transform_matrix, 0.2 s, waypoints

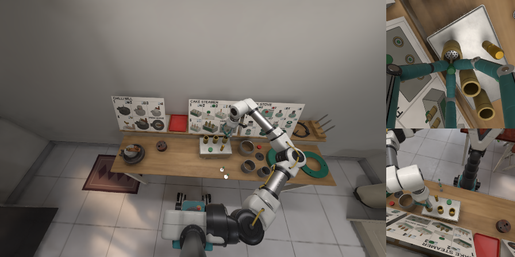R 578 -238 221, 0 0 -100, -55 83 0, 9, tips 0 -10 199, 10 6 199, -10 6 199. Base. Camera 71 -5 1081, 54 3 -84, 5 -100 0
matrix: -0.835 -0.551 0.005 0.578 -0.551 0.835 0.005 -0.238 -0.006 0.001 -1.000 0.221; gripper: 0.009; thumb: 0.000 -0.010 0.199; index: 0.010 0.006 0.199; middle: -0.010 0.006 0.199
base: 0.000 0.000 0.000

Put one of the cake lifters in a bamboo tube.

matrix: -0.835 -0.551 0.005 0.578 -0.551 0.835 0.005 -0.238 -0.007 0.001 -1.000 0.213; gripper: 0.000; thumb: 0.000 -0.002 0.197; index: -0.002 -0.001 0.194; middle: 0.003 0.000 0.194
